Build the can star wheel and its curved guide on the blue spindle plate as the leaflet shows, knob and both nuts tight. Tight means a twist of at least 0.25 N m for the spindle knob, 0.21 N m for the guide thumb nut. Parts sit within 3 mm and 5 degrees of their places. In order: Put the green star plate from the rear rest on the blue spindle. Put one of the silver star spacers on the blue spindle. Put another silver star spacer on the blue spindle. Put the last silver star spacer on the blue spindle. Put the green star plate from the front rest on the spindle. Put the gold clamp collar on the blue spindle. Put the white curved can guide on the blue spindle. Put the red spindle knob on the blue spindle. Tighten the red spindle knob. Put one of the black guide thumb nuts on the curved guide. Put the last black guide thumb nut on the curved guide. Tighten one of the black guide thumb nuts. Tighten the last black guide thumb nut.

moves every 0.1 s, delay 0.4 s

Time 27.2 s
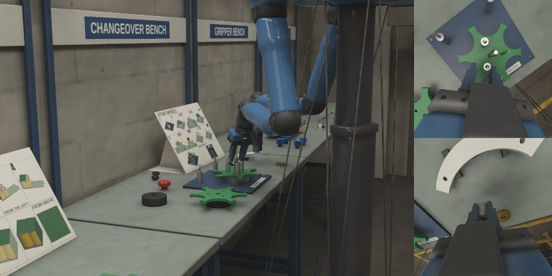C509 R556619880500600501553500585019e609559821 L527610788483591538594504534032e561558689

R486492450499485500500 L491514449484530499504
R485492450499485500500 L492519456486527498500
R485492450500485500500 L493522465489522498500
R485492450500485500500 L495520478492515498500
R486493450499484500500 L498516490494509499500
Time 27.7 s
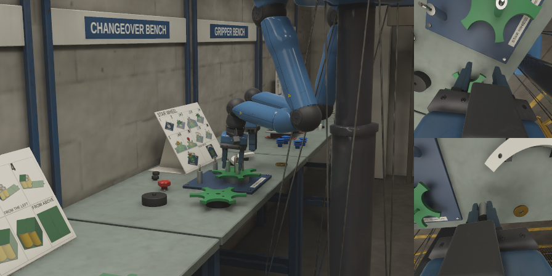C509 R549613853500600500525500597019e613562808 L522613759494599515597509478053e577555690

R487494452499483500500 L500509496497505500500
R487494455499483500500
R488496460499486500500 L500500500
R490498467499490500500
R493502476499494500500
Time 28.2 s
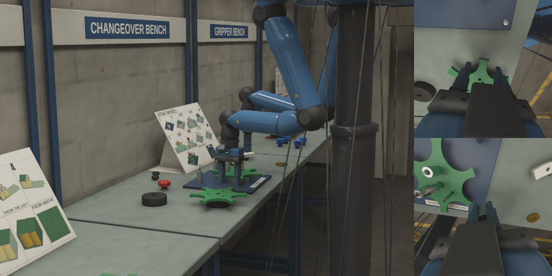C509 R541609825500600501495499600019e616563801 L519623746500600500585500448053e583555698

R496504485499496500500
R498503493
hold
hold
hold
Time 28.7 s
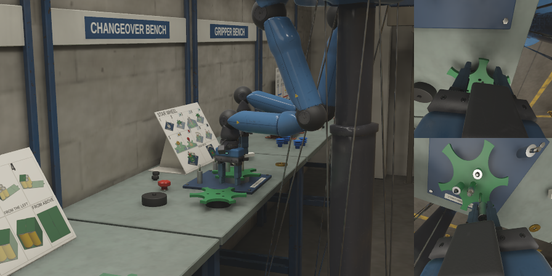C509 R536608807501600500475500597019e614563799 L519623746500600500585500447053e583555698

R500502501 L500503500
R500505501 L500508500
R501506500 L500513500
R501507500 L501517501
R500511500 L501514501
R500514500 L500509500500500500460
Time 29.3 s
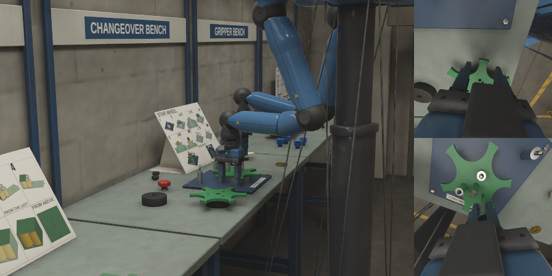C509 R536609806500600500474501597019e614563798 L519624746500600500585500447053e583555698

R500520500501500501500 L500504499500500500460
R500525500 L500501500500500500460
R500521500
R500513500
R500506500 L500500500500500500460
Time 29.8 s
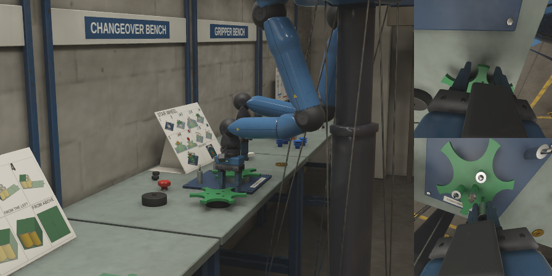C509 R536615806501600500474501597019e614563798 L520631746500600500585500447053e581556698

L500500500500500500472
hold
hold
hold
hold
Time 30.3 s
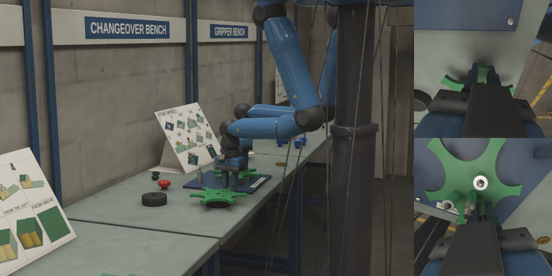C509 R536624806500600500474500597019e615563798 L519631746500600500585500447024e581556698

R500500500500500500513
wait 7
L500495500
L500490500
L500483500
L500477499
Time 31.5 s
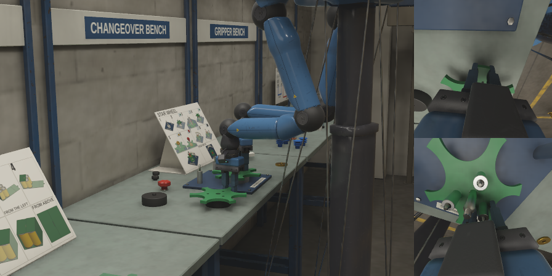C509 R536624806500600500474500597032e615563798 L519631746500600500585500447024e581556698

L500473500
L500473500
L500479500
L500487500
L500494500
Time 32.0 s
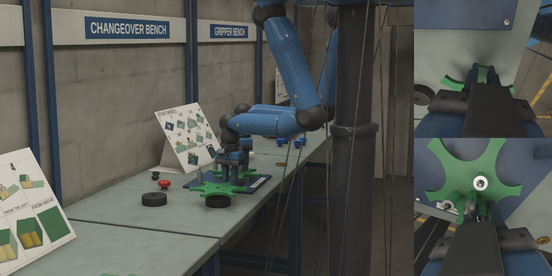C509 R536624806500600500474500597032e615563798 L520626746500600500585500447024e583555698

hold
hold
R500494500 L502498504
R500487500 L504497510499502500500
R500478500 L507495520499503500500
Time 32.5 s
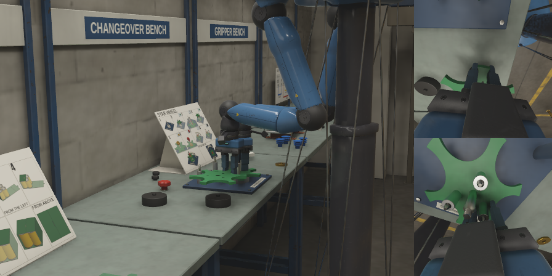C509 R536624806500600500474500597032e615563798 L520615746500600500585500447024e583555697

R501470501500500500503 L510493529500504500500
R504468507 L514492537500505500500
R509471515499500499510 L516491543500506500500
R518481527 L517490545500507500500
R524491537500500500505 L517490546500506500500
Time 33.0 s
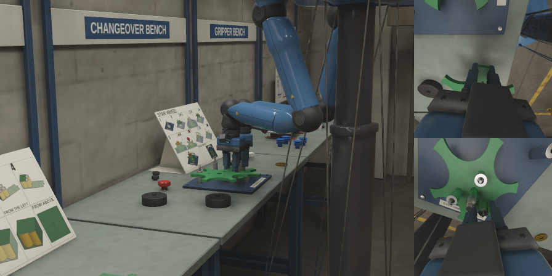C509 R536618806499600500474499597032e615563798 L521614751500600499584500445024e578556695

R528500542 L517490546500506499500
R529505543501500500504 L517490545500506499500
R528509543 L517490545500506500500
R527510543500500499505 L516490545501507500500
R528511542 L516492545500508500500
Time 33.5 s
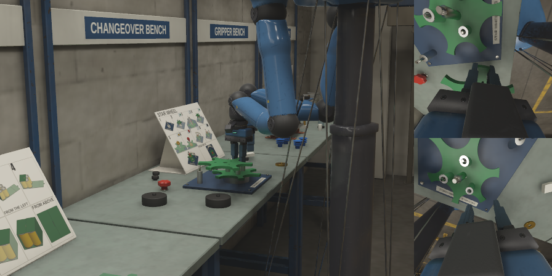C509 R541606815500600499474500597047e619564799 L529610771499600499578500437024e559562701

R528511543501500500504 L516494544500508500500
R528511543 L514498539500506500500
R528511543501500499505 L512502532500505500500
R527511543 L508505520
R527512542501500500506 L503507509501502500500
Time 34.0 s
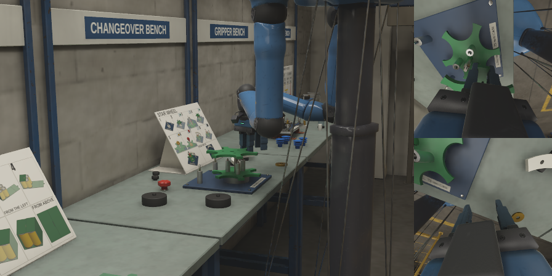C509 R558610841500600499474501597056e625564799 L540604799500600499568500427024e551564723

R527516540 L500504503
R525519539501500499503 L500501500
R521524533
R516527526501500500500
R510523515
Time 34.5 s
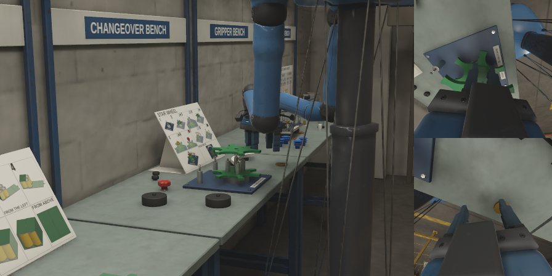C509 R572615863500600499474501597071e624564803 L545606814500600499562500422024e550563736

R504516506 L500499499
R501508501
hold
hold
hold
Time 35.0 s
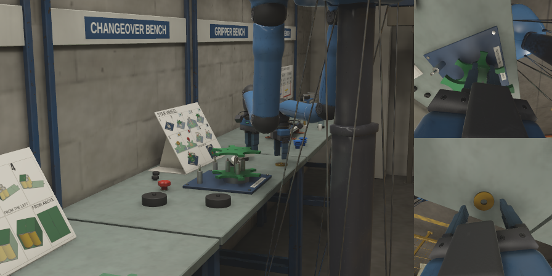C509 R584629881500600499474501597074e621563811 L545607814500600500562500421024e550563736

hold
hold
R500506500 L500501500
R501511500 L500504500
R501513499 L500510500
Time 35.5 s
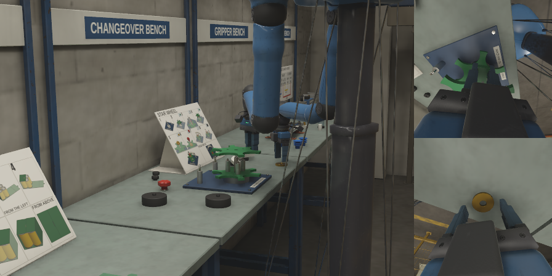C509 R584631881500600500474500597074e621563811 L545606814500600500562500421024e550563736

R501512500500500500460 L500514500
R500507500500500500460 L500512500
R500502500500500500460 L500507500
L500506499
R500499500500500500460 L500506500
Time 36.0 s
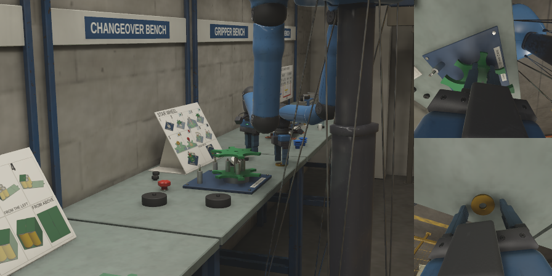C509 R585635881500600500474500597074e621563811 L545609814500600500562500421024e550563735

R500499500500500500460 L500506500
R500499500500500500490 L500505500
R500499500500500500490
R500499500500500500490
hold
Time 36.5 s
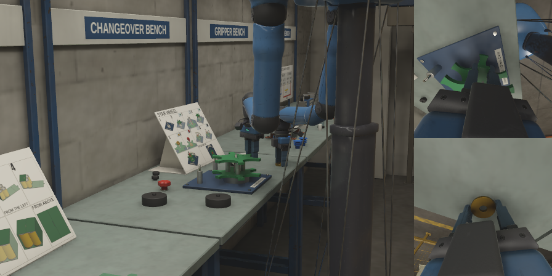C509 R585637881500600500474500597055e621563812 L545614814500600500562500421024e550564735

hold
R501500499
hold
hold
R500499500
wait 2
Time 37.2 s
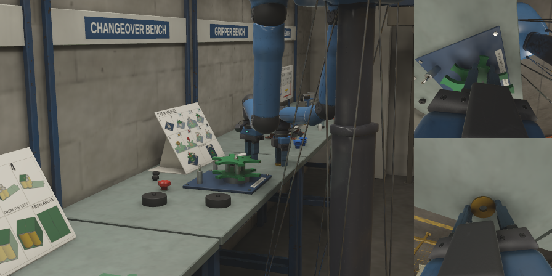C509 R585637881500600500474500597055e621563812 L545616814500600500562500421024e550564735

hold
hold
hold
hold
L500500500500500500518
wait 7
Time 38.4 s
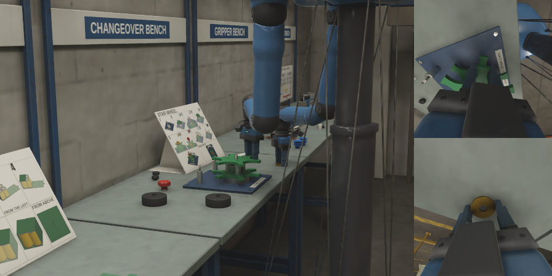C509 R585637881500600500474500597055e621563812 L545616814500600500562500421037e550564735

R500493499 L500497499
R499485499 L500494499
R497476496 L500490500
R493467490 L499485499500499500503
R486466480 L493477496500494500500
R480470470 L486472492500488500507
R476475465 L480478488500485500500
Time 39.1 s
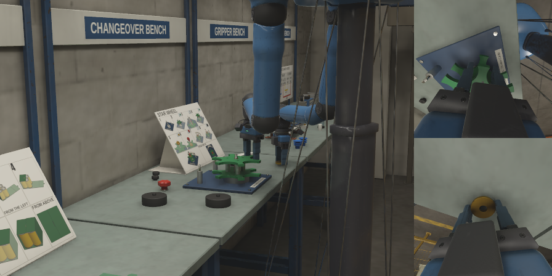C509 R585635881500600500474500597055e621563811 L545615814500600500562500421042e550564735

R474481462 L476488486499484500504
R472486460 L472494485499484500500
R472488460 L469497483500483500504
R472489460 L464501481500482501500
R472490459 L461503478500482501504
